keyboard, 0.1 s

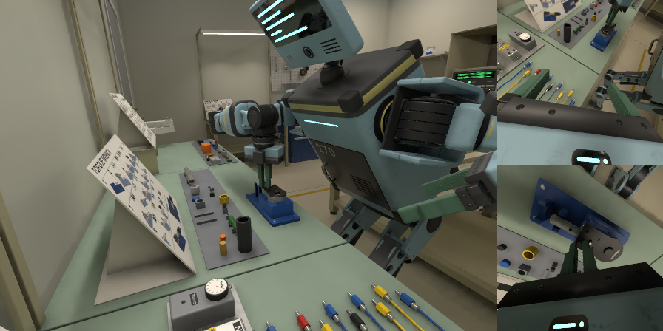R 36 285 747, -1 100 1, 88 1 -48, 11. L 253 173 352, -57 58 59, 72 0 69, 110. Base. Camera 368, -2 28 96, 100 6 0

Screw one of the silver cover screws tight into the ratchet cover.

R> x11
